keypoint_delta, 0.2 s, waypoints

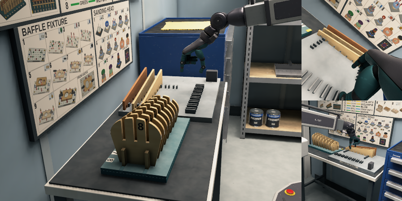R 159 375 1317, 0 100 -1, -96 0 27, 41, tips 15 7 122, 15 89 122, 7 36 87, -9 31 78, -18 32 70. Base. Camera 518, -1 36 93, 100 4 0

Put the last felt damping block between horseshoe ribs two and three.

R526501541505499501496500503t500500500i500500500m500500499r500500499l500500500 B500500500
